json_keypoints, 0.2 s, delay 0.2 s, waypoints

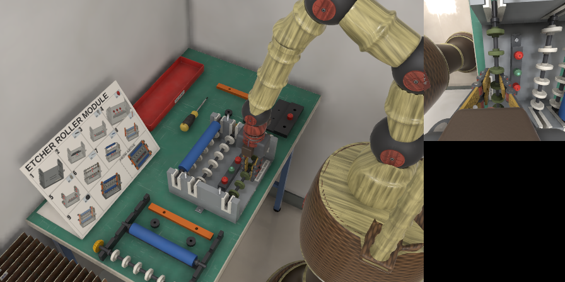R 397 4 71, 0 0 -100, 100 -1 0, 21. Base. Camera 95 818 1232, 31 -57 -76, -88 -48 0
{"arm": {"points": [397.1, 3.8, 190.5, 375.9, 3.7, 70.6, 417.2, 3.4, 70.4]}, "base": [0.0, 0.0, 0.000]}

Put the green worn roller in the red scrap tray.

{"arm": {"points": [396.6, 3.0, 216.0, 381.7, 2.9, 95.9, 412.2, 2.5, 96.0]}, "base": [0.4, -0.4, 0.000]}
